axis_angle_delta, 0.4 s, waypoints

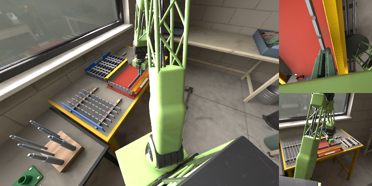R 605 -153 70, 0 0 -100, -83 -56 0, 5. Base. Camera 9 159 627, 58 -30 -76, -46 -89 0

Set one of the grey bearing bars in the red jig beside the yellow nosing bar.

position: 0.0 0.0 -2.0; rotation: 0.12 0.21 -0.97 0.1; gripper: 0.0
base: 0.0 0.0 0.0
